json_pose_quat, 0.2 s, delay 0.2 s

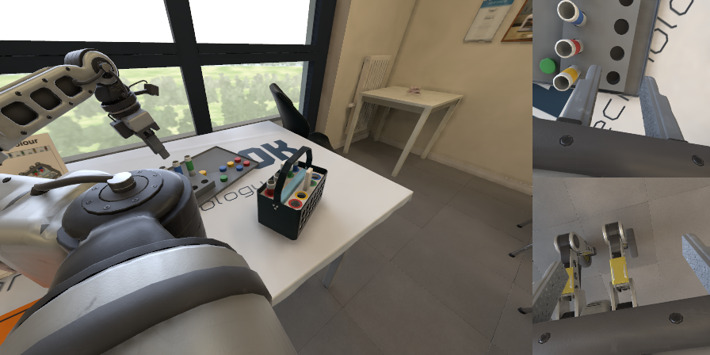R 351 -198 1047, 0 0 -100, 0 -100 0, 110. L 71 608 956, 26 8 -96, 34 -94 1, 38. Base. Head 58 36. Camera 87 75 1188, 43 69 -59, 85 -53 0
{"right": {"position": [0.351, -0.198, 1.047], "rotation": [0.000, 1.000, 0.000, 0.000], "gripper": 0.110}, "left": {"position": [0.071, 0.608, 0.956], "rotation": [0.019, -0.976, -0.169, -0.139], "gripper": 0.038}, "base": [0.000, 0.000, 0.000], "head": [1.012, 0.627]}

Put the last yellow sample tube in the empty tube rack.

{"left": {"position": [0.020, 0.655, 0.933], "rotation": [0.034, -0.960, -0.242, -0.135]}, "head": [1.010, 0.627]}
